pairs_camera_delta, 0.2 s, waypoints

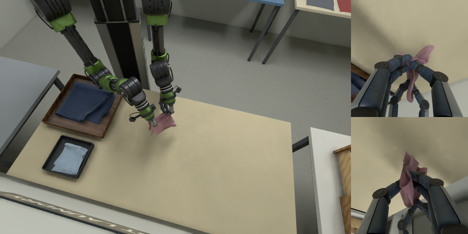R -117 24 933, 14 42 90, -54 -73 42, 0, tips 0 -9 146, 12 5 148, -12 6 148. L -48 -33 959, -10 56 82, 61 69 -40, 0, tips 0 8 144, 12 -4 146, -12 -3 145. Base. Camera 1016, 3 -47 -88

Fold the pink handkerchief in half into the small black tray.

R: position x=-32 y=+12 z=-10 rotation rx=-0.7 ry=+2.4 rz=+4.1 thumb thumb_x=+0 thumb_y=+31 thumb_z=-19 index index_x=+0 index_y=-25 index_z=-13 middle middle_x=+0 middle_y=-26 middle_z=-14 | L: position x=-26 y=+17 z=-12 rotation rx=-0.7 ry=+3.1 rz=+4.1 thumb thumb_x=+0 thumb_y=-23 thumb_z=-14 index index_x=+0 index_y=+20 index_z=-11 middle middle_x=+0 middle_y=+19 middle_z=-11 | base forward=+0 left=+0 turn_left=+0.0
